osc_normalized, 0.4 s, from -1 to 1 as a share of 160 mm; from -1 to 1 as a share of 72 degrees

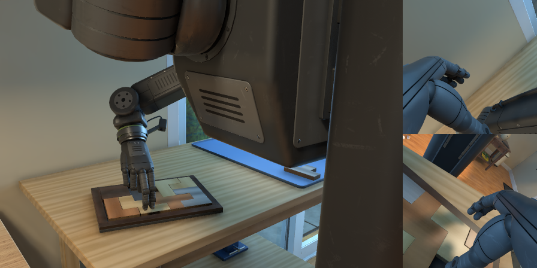R 411 39 854, -1 2 -100, -97 26 1, 73, tips 12 -3 105, 20 82 105, 6 82 105, -9 35 49, -18 35 44. L 513 -24 1144, 0 0 -100, -100 0 0, 81, tips 13 10 103, 18 -89 104, 3 -90 105, -11 -90 102, -24 -88 86. Base. Camera -269 368 1204, 79 -55 -27, -57 -82 1

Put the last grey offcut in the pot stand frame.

[-0.003, 0.004, 0.012, -0.005, -0.005, 0.000, -0.87, 0.000, 0.000, 0.000, 0.000, 0.000, 0.000, 0.000, 0.000, 0.000, 0.001, -0.001, 0.030, 0.002, -0.013, 0.030, 0.000, 0.000, 0.000, 0.000, 0.000, 0.000, -1.00, 0.000, 0.000, 0.000, 0.000, 0.000, 0.000, 0.000, 0.000, 0.000, 0.000, 0.000, 0.000, 0.000, 0.000, 0.000, 0.000, 0.000, 0.000]
